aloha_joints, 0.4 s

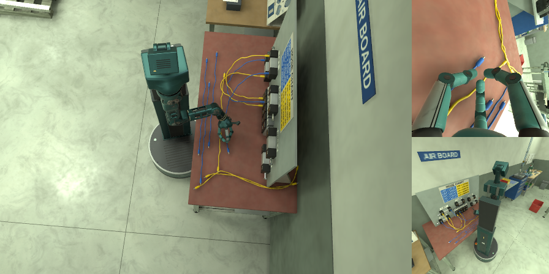R joints -94 -6 93 -34 -58 152, 226 307 54, 79 -4 -61, 26 -88 40, 16, tips 0 -16 152, 14 8 152, -14 8 152. Torso joints 801. Base. Camera 805 -21 2122, -29 9 -95, 22 98 3
[-1.643, -0.113, 1.630, -0.600, -1.004, 2.656, 0.11, 0.000, -0.016, 0.152, 0.014, 0.008, 0.152, -0.014, 0.008, 0.152, 0.801, 0.000, 0.000, 0.000]

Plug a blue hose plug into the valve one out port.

[-1.635, -0.112, 1.615, -0.607, -0.991, 2.668, 0.11, 0.000, -0.016, 0.152, 0.014, 0.008, 0.153, -0.014, 0.008, 0.152, 0.801, 0.000, 0.000, 0.000]
